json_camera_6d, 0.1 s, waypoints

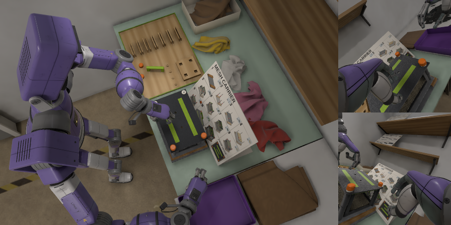R 110 264 1155, 14 -22 97, 52 -81 -26, 34, tips 15 23 124, 24 71 125, 6 71 125, -10 40 66. L -30 36 1256, 6 35 94, -100 -2 7, 36, tips 15 -21 125, 24 -72 126, 7 -72 125, -10 -40 65. Base. Camera 1414, -5 -35 -94
{"right": {"position": [0.110, 0.264, 1.155], "rotation": [-0.841, -0.541, 0.003, 0.522, -0.813, -0.258], "gripper": 0.034, "thumb": [0.015, 0.023, 0.124], "index": [0.024, 0.071, 0.125], "middle": [0.006, 0.071, 0.125], "ring": [-0.010, 0.040, 0.066]}, "left": {"position": [-0.030, 0.036, 1.256], "rotation": [-0.040, 0.938, -0.346, -0.998, -0.017, 0.068], "gripper": 0.036, "thumb": [0.015, -0.021, 0.125], "index": [0.024, -0.072, 0.126], "middle": [0.007, -0.072, 0.125], "ring": [-0.010, -0.040, 0.065]}, "base": [0.000, 0.000, 0.000]}

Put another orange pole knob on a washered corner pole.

{"right": {"position": [0.110, 0.263, 1.155], "rotation": [-0.841, -0.541, 0.004, 0.522, -0.813, -0.257], "gripper": 0.034, "thumb": [0.015, 0.022, 0.124], "index": [0.024, 0.071, 0.125], "middle": [0.006, 0.071, 0.125], "ring": [-0.010, 0.041, 0.066]}, "left": {"position": [-0.059, -0.033, 1.283], "rotation": [-0.058, 0.938, -0.341, -0.997, -0.037, 0.068], "gripper": 0.036, "thumb": [0.015, -0.022, 0.125], "index": [0.024, -0.072, 0.126], "middle": [0.007, -0.072, 0.125], "ring": [-0.010, -0.041, 0.065]}, "base": [0.000, 0.000, 0.000]}
